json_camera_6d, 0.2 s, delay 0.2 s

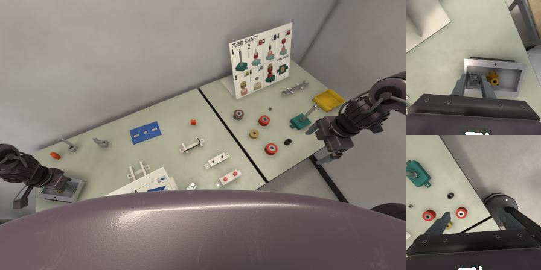R 418 42 585, 0 48 87, 1 87 -48, 110. L -557 223 646, -2 57 82, -99 -11 6, 33. Base. Camera 725, 0 -48 -88
{"right": {"position": [0.418, 0.042, 0.585], "rotation": [1.000, -0.006, 0.005, 0.007, 0.875, -0.485], "gripper": 0.110}, "left": {"position": [-0.557, 0.223, 0.646], "rotation": [-0.129, 0.810, -0.572, -0.991, -0.115, 0.061], "gripper": 0.033}, "base": [0.000, 0.000, 0.000]}

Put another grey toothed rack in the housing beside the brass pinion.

{"right": {"position": [0.418, 0.042, 0.584], "rotation": [1.000, -0.006, 0.005, 0.007, 0.875, -0.485], "gripper": 0.110}, "left": {"position": [-0.556, 0.215, 0.631], "rotation": [-0.129, 0.810, -0.572, -0.992, -0.115, 0.061], "gripper": 0.033}, "base": [0.000, 0.000, 0.000]}
